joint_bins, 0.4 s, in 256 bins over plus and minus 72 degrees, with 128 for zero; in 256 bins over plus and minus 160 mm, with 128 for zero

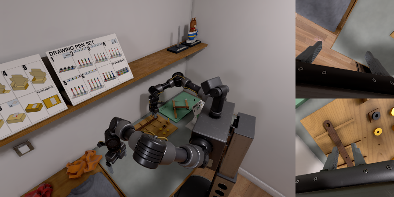R joints 96 25 -113 83 -71 8 89, 583 -234 101, -1 0 -100, -86 50 1, 34. L joints -22 138 21 108 -65 38 135, 447 448 360, 0 0 -100, 0 -100 0, 110. Torso joints 724. Base. Camera 7 826 1201, 42 -69 -59, -87 -49 -4

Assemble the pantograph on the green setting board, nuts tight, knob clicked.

128 101 119 96 133 143 112 78 129 129 128 127 127 129 127 255 124 128 128 128
